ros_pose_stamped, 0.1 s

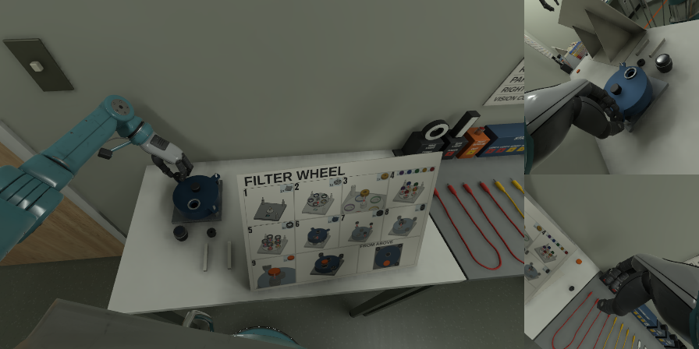R 468 -438 343, 0 0 -100, 92 39 0, 34, tips 15 22 125, 24 72 125, 6 71 125. L 498 336 69, 0 0 -100, -3 100 0, 20, tips 16 -29 124, 24 -64 125, 6 -64 125. Base. Head 10 52. Camera 122 13 619, 60 11 -79, 18 -98 0
right_pose: {position: {x: 0.4678, y: -0.4384, z: 0.3431}, orientation: {x: -0.554, y: -0.833, z: -0.002, w: 0.000}}
right_gripper: {position: 0.0345}
right_thumb: {thumb_x: 0.0152, thumb_y: 0.0220, thumb_z: 0.1246}
right_index: {index_x: 0.0242, index_y: 0.0717, index_z: 0.1255}
right_middle: {middle_x: 0.0061, middle_y: 0.0712, middle_z: 0.1252}
left_pose: {position: {x: 0.4978, y: 0.3363, z: 0.0686}, orientation: {x: 0.013, y: -1.000, z: 0.000, w: 0.002}}
left_gripper: {position: 0.0200}
left_thumb: {thumb_x: 0.0156, thumb_y: -0.0291, thumb_z: 0.1242}
left_index: {index_x: 0.0236, index_y: -0.0643, index_z: 0.1252}
left_middle: {middle_x: 0.0061, middle_y: -0.0639, middle_z: 0.1251}
base: {forward: 0.0000, left: 0.0000, turn_left: 0.000}
head: {pan: 0.181, tilt: 0.909}

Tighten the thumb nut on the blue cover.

right_pose: {position: {x: 0.4675, y: -0.4383, z: 0.3431}, orientation: {x: -0.554, y: -0.833, z: -0.002, w: 0.000}}
right_thumb: {thumb_x: 0.0154, thumb_y: 0.0221, thumb_z: 0.1243}
right_index: {index_x: 0.0238, index_y: 0.0716, index_z: 0.1252}
right_middle: {middle_x: 0.0062, middle_y: 0.0710, middle_z: 0.1252}
left_pose: {position: {x: 0.4966, y: 0.3371, z: 0.0687}, orientation: {x: 0.139, y: -0.990, z: 0.000, w: 0.002}}
left_gripper: {position: 0.0232}
left_thumb: {thumb_x: 0.0156, thumb_y: -0.0271, thumb_z: 0.1243}
left_index: {index_x: 0.0236, index_y: -0.0673, index_z: 0.1252}
left_middle: {middle_x: 0.0061, middle_y: -0.0655, middle_z: 0.1252}
